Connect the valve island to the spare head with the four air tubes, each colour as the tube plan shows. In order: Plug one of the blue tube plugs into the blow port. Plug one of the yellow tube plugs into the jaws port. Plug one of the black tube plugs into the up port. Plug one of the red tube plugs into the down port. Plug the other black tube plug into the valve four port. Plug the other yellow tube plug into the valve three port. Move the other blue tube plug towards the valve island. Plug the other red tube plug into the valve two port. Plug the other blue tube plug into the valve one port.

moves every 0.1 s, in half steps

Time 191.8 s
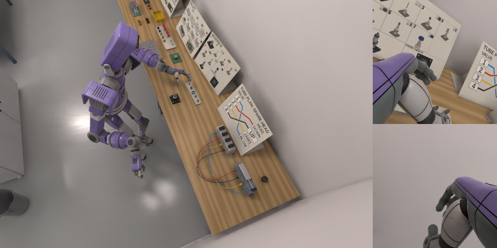C563 R437859339526584453494453412017t517525607i517569608m506544574r490540566e354848405 L505844512549541423416498446068t515492624i521408625m504410625r488409622e400820583

L548488405502532500500t500491500i500511500m500512500r500512500e628486511
L546480413506532498500i500512500m500510500r500510500
L546474419510534496500i500505500m500505500r500505500
L544470429512532494500i500504500m500503500r500503500
L541466435514528492500t500497500
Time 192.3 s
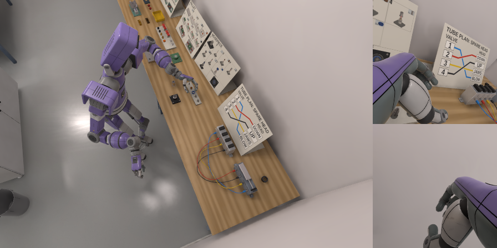C563 R437859339526584453494453412017t517525607i517569608m506544574r490540566e354848405 L517838490526546415404504473049t515484624i521420625m504421625r488421622e432815583

L547466447518524492500t500501500i500501500
L557468461520520492500t500497500i500502500m500501500
L572468486524516493500t500501500i500501500
L588468510528510493500
L593470538530504495500
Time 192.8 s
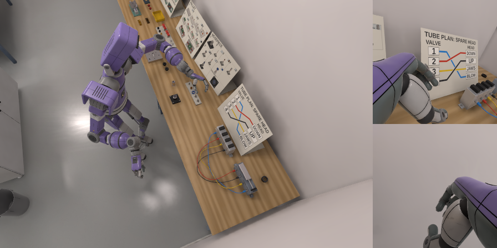C563 R437859339526584453494453412017t517525607i517569608m506544574r490540566e354848405 L535830486518563424402515489047t515484624i521422625m504422625r488421622e452805577

L595472558530500499500
L584476574526494503500
L574478582522492504500
L560478589518490506500
L554474599514486506500
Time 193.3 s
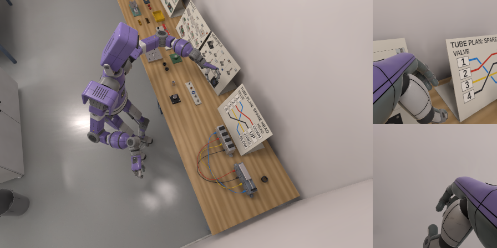C563 R437859339526584453494453412017t517525607i517569608m506544574r490540566e354848405 L556824508519578440402513486047t515484624i521422625m504422625r488421622e460795575

L548470605512484506500
L542466609512484506500
L534460609510486504500e496470510
L526458609506486504500
L516456604502484504500
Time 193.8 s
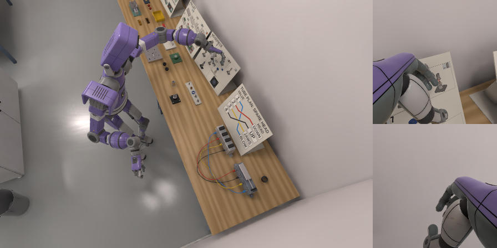C563 R437859339526584453494453412017t517525607i517569608m506544574r490540566e354848405 L565814538522583449404509473047t515484624i521422625m504422625r488421622e459788577

L506458590500486502500
L500458584500488500500
L498458584498488500500
L500458586498488502500
L502458586498490502500
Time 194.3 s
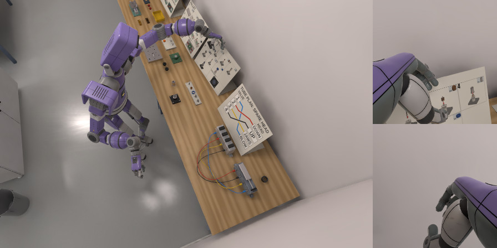C563 R436859339526584453494453412017t517525607i517569608m506544574r490540566e354848405 L566802562527582450408507463047t515484624i521422625m504422625r488421622e457784580

L510476576498490500500
L520500568500490500500
L529522551500492500500
L531532535
L522526518
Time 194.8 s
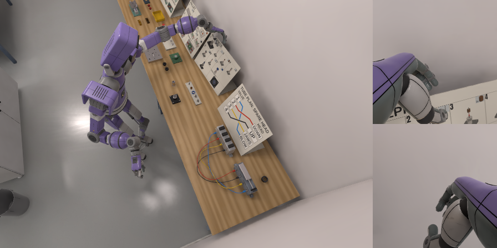C563 R437859339526584453494453412017t517525607i517569608m506544574r490540566e354848405 L571805577530582451410507457047t515484624i521422625m504422625r488421622e463783575

L508512506500498500500
hold
hold
L506516490
L512532480t500498500i500503500m500503500r500503500
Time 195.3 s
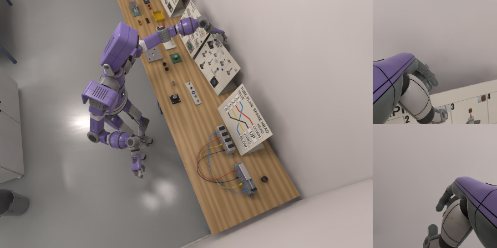C563 R436859339526584453494453412017t517525607i517569608m506544574r490540566e354848405 L573808575530582451410507456047t515484624i521422625m504422625r488421622e464784573

L515540474t500495500i500505500m500505500r500505500
L515538476i500505500
L514538478t500496500i500505500m499500500r500505500
L512534480t500496500i500501500m500498500r500505500
L506522486m500497500r500505500
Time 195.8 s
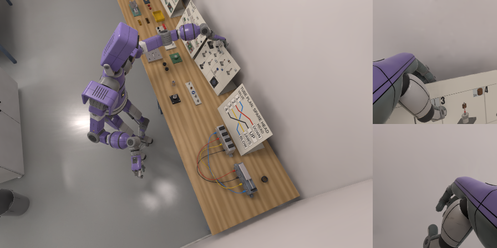C563 R437859339526584453494453412017t517525607i517569608m506544574r490540566e354848405 L576817570530582451410506456037t515479624i521428626m504425625r488428622e467789570

Lt500496500r500505500
Lt500496500r500505500
Lr500505500
Lt500496500r500505500
Lt499497500r500505500
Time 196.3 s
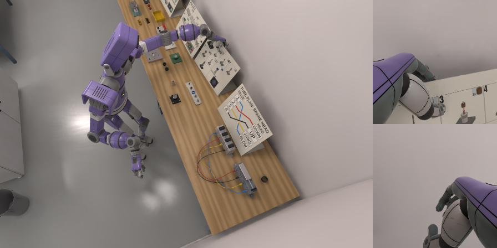C563 R437859339526584453494453412017t517525607i517569608m506544574r490540566e354848405 L576818569530582451410507456034t516473624i521426626m504424625r488436622e467789570

Lt499497500r500505500
Lt500497500r500505500
Lt500496500r500505500
Lr500505500
Lt500497500r500505500
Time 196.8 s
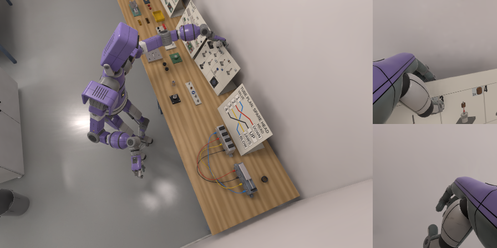C563 R437859339526584453494453412017t517525607i517569608m506544574r490540566e354848405 L576818569530582451410507456028t515468624i521426626m504424625r488444622e467789570

Lt500497500r500505500
Lt500497500r500504500
Lt500497500
Lt500497500r500501499
Lt500497500
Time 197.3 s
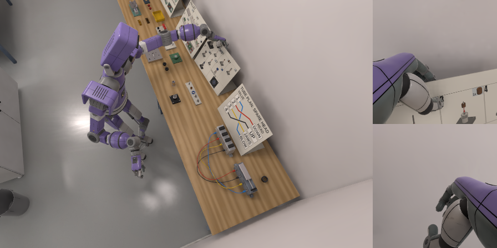C563 R437859339526584453494453412017t517525607i517569608m506544574r490540566e354848405 L576818569530582451410507456024t515464624i521426626m504424625r488448622e467789570

Lt500497500
Lt500497500
Lt500497500
Lt500497500
Lt500497500
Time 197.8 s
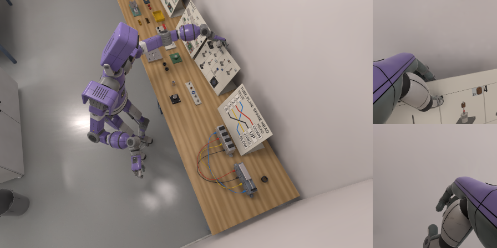C563 R437859339526584453494453412017t517525607i517569608m506544574r490540566e354848405 L576818569530582451410507456020t516459624i521426626m504424625r488447622e467789570

Lt500496498i500504499m500502499r500487500
Lt502482492i500513497m500507498r500484500
Lt504469483i500522494m500512497r500486500
Lt504468481i499520494m500511497r500494500
L502500500t503476485r500501499
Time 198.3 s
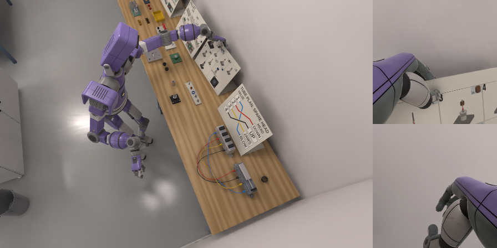C563 R436859339526584453494453412017t517525607i517569608m506544574r490540566e354848405 L576818569530582451410506456000t517447620i521433624m504435622r488432622e467789570

Lt502476485i499520493r500505499
L488492494t502476485i500522493m500503500e480494522
L470482487t503475484i500523492r500504499
L458474481t503474483m500504499r500503499
L454470479500500498500t503474483i500525491m501505498r500503499
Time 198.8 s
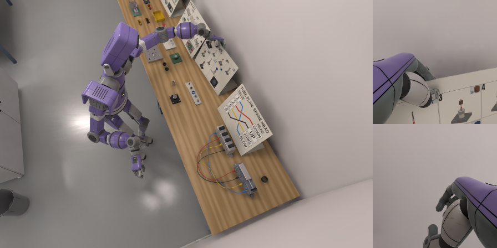C563 R437859339526584453494453412017t517525607i517569608m506544574r490540566e354848405 L570814566530582451410506456000t517445619i520433624m504436623r488438620e460787577

L455468477
L455462477
L456450479t502474483m500507498r501504499
L460438483498502502500
L468424487498502504500
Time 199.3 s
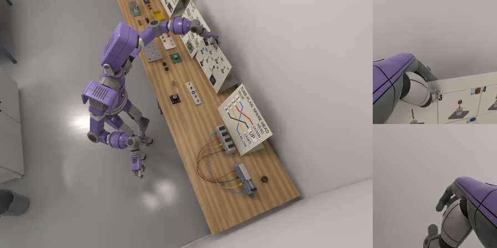C563 R437859339526584453494453412017t517525607i517569608m506544574r490540566e354848405 L558801561530582451410506456000t517447620i522435625m504436623r488437620e450781585

L476420489498502506500
L476416487498504506500
L470418483498504508500
L457436473496506512500
L441454459494508518500
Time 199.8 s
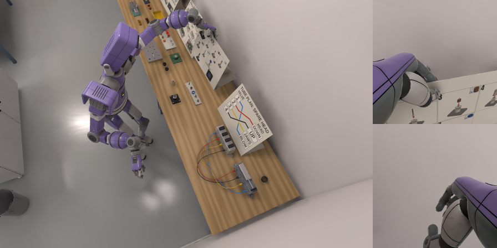C563 R437859339526584453494453412017t517525607i517569608m506544574r490540566e354848405 L549782555521582447409497459000t517447621i522435625m504436623r488437621e451778584

L433476450492508522500
L429492444492508522500
L431500440492508522500
L435500437492508522500t502472482m500507496
L446500429492508522500
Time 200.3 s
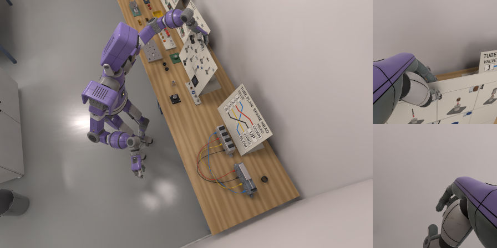C563 R437859339526584453494453412017t517525607i517569608m506544574r490540566e354848405 L530780539501581441409477466000t517447621i522436625m504436623r488437621e448776586

L456502423492508520500e516500490
L470504419494508518500
L478502415494508518500
L486502412494506516500
L490504414496506514500
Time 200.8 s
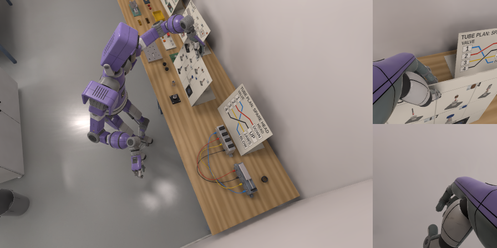C563 R437859339526584453494453412017t517525607i517569608m506544574r490540566e354848405 L523781516485576437412461474000t517448621i522436625m504436623r488437621e457778580

L492504414496506514500
L492504414494504514500
L492502420496504512500
L492502428496504512500e535498459
L495502454
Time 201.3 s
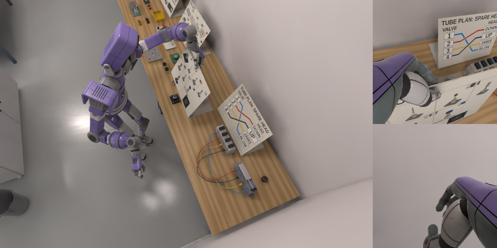C563 R437859339526584453494453412017t517525607i517569608m506544574r490540566e354848405 L520782495474571435416450479000t517448622i522436624m504436623r488437621e469779568

L498500482
hold
hold
hold
L500498500 B500499501
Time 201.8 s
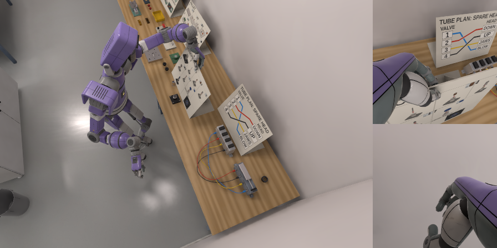C563 R437859339526584453494453412017t517525607i517569608m506544574r490540566e354848405 L520782494474571434416450479000t517449622i522436624m504436622r488437621e470779567

B501496502
B501493504
B501490507
B502488509
B502485511
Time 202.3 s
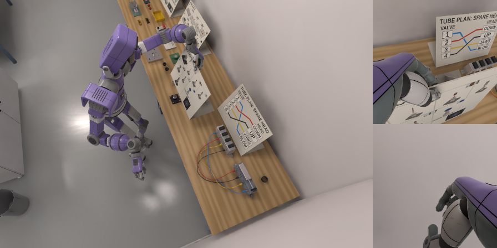C563 R439859336527584454496453412017t517525607i517569608m506544574r490540566e355848400 L519782492476571434416450477000t517449622i522436624m504436622r488437621e468779564

B502482512
B503480514
B504478516
B504475518
B504472519
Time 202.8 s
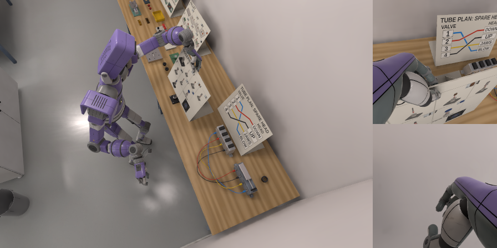C563 R445859327530584456502453412017t517525607i517569608m506544574r490540566e357848387 L516782488480571432418450472000t517449622i522436624m504436622r488437621e461779558

B504470521
B504469522
B505467523
B505465524
B506464525
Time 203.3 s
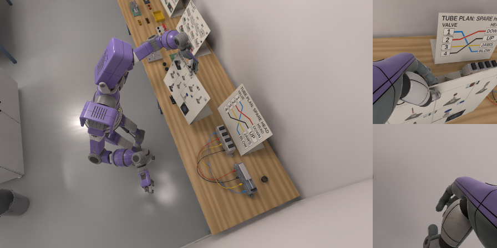C563 R455859315534584458509453412017t517525607i517569608m506544574r490540566e362848368 L512782482486571431421450465000t517449622i522436624m504436622r488437621e451779546

B506462526
B506462526
B506461527
B506461528
B506460528
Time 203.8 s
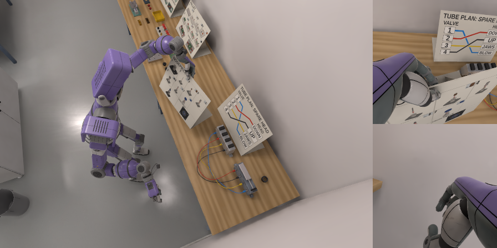C563 R468859302538584462518453414017t517525607i517569608m506544574r490540566e370848345 L507782473493571430425450457000t517449622i522436624m504436622r488437621e441779532

B506460528
Lt503470481r500506498 B506460528
B506461527
B506463526
B506463526
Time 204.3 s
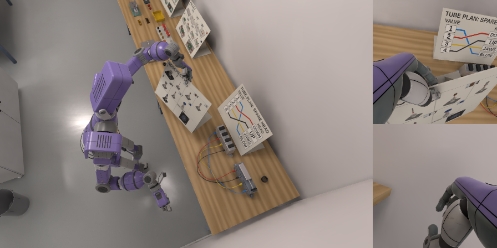C563 R483859290542584466527453416017t517525607i517569608m506544574r490540566e381848323 L504782465500571430430450449000t517449622i522436624m504436622r488437621e432779516

B505464525
B505465524
B505466524
B505468523
B505471521
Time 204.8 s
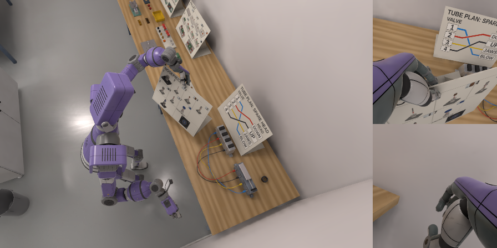C563 R497860281544584470535453419017t517525607i517569608m506544574r490540566e393848304 L502782457507571430434450443000t517449622i522436624m504436622r488437621e425779501

B504472519
B503474518
B503477516
B503479515
B503481513
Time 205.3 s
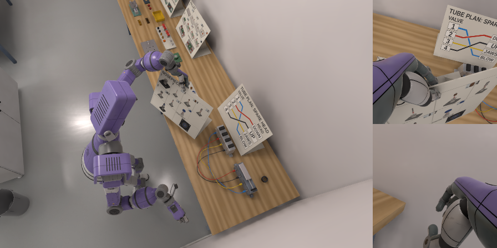C563 R507859276546584473540453421017t517525607i517569608m506544574r490540566e402848292 L501782451511571431438450439000t517449622i522436624m504436622r488437621e421779490

B503484511
B502487509
B501490507
B501492505
B501495503
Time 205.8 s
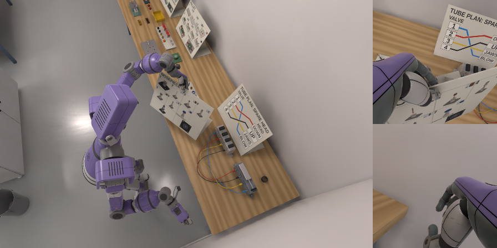C563 R511859273547584474542453422017t517525607i517569608m506544574r490540566e407848285 L500782449513571431440450437000t517449622i522436624m504436622r488438621e420779484

hold
hold
hold
hold
hold
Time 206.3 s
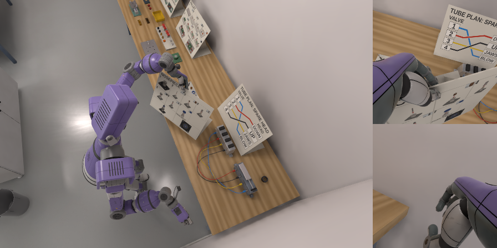C563 R512859273547584474542453422017t517525607i517569608m506544574r490540566e407848285 L501782449513571431440450437000t517449622i522436624m504436622r488438621e420779484

hold
hold
L497502501
L495522497497502501500
L492544495494506498500
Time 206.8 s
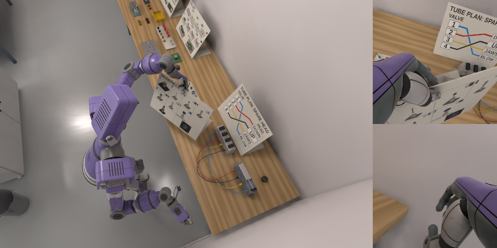C563 R512859273547584474542453422017t517525607i517569608m506544574r490540566e407848285 L500785448512570430439450439000t517449622i522436624m504436622r488438620e418780484

L490558493493506500500
L490556493493506500500
L492554495494506498500
L491552496496504499500
L493544496496502499500
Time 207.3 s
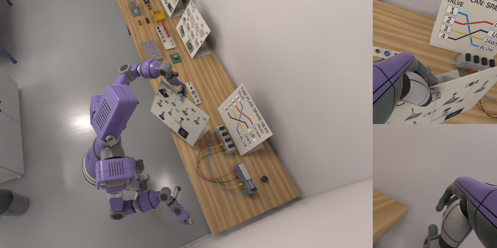C563 R512859273547584474542453422017t517525607i517569608m506544574r490540566e407848285 L497800446509566426436447445000t517449622i522436624m504436622r488438620e410786486

L495538497
L495536497498502499500
L495534497m501507498r501506498
L497534498
L496532499499500502500
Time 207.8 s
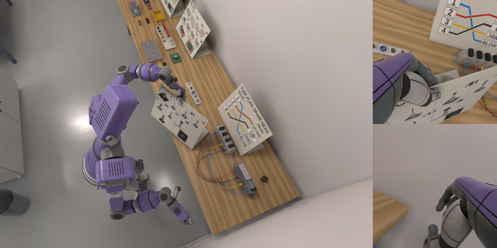C563 R512859273547584474542453422017t517525607i517569608m506544574r490540566e407848285 L496810445509566425435447446000t517449622i522436624m505437623r488438620e406788487

L497518501
hold
hold
L510500485497506501500
L520500473497510501500
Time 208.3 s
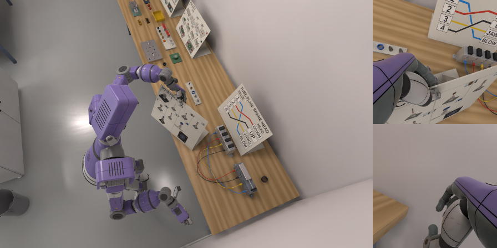C563 R512859273547584474542453422017t517525607i517569608m506544574r490540566e407848285 L497812443507565424433446448000t517449622i522436624m505437623r488438620e406789486

L528502468497514501500
L530502472497514501500
L531500478497516501500
L534498484498518499500
L534500489500518500500
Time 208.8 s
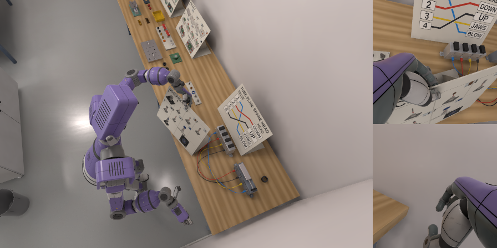C563 R512859273547584474542453422017t517525607i517569608m506544574r490540566e407848285 L506812437495563423426445460000t517449622i522437624m505437623r488438620e419793482

L535500490500516500500e545498482
L537498488500518500500
L538498486500518500500
L537498484500516500500
L536498481498514499500
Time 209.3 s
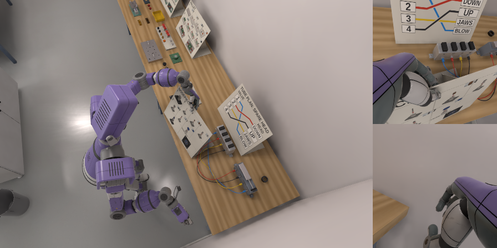C563 R512859273547584474542453422017t517525607i517569608m506544574r490540566e407848285 L515812434482563425421445472000t517449622i522436624m505437623r488438620e432793476

L535498480500512500500
L532500480500512500500
L520498487500508500500
hold
hold
